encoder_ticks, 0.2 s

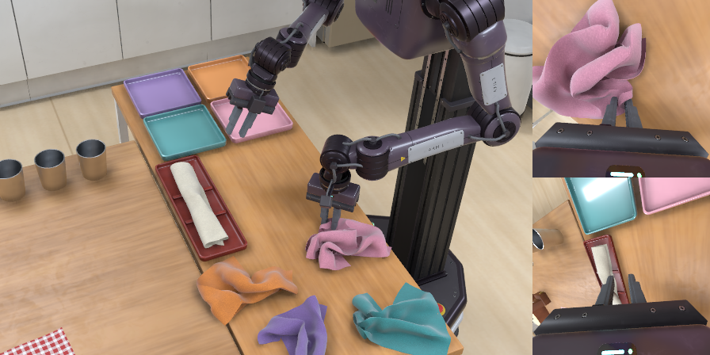R joints -1 23 -40 118 12 -83 -46, 431 -89 135, 43 0 -91, -89 17 -42, 25. L joints -24 6 -5 110 -33 -84 -96, 307 171 13, 0 0 -100, 69 -72 0, 14. Torso joints 791. Base. Camera 1023 1300 1339, -33 -67 -67, -91 42 3
2036,2307,1591,3387,2183,1099,1519,25,1774,2111,1989,3303,1673,1087,952,14,791,0,0,2048

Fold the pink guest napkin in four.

2037,2307,1591,3387,2182,1098,1519,25,1773,2116,1986,3300,1674,1091,954,10,790,0,0,2048
